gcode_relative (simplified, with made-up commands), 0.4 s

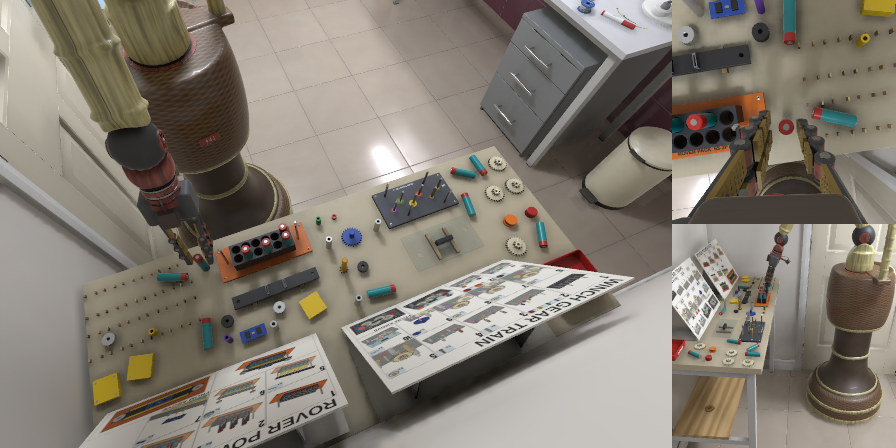R 548 -169 68, 26 -8 -96, -32 -95 -1, 31. Base. Camera 963 -107 774, -38 28 -88, 57 82 2

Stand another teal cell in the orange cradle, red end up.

G91 G1 X2.6 Y-2.7 Z2.1 A3.2 B10.3 C-0.2 S31.2
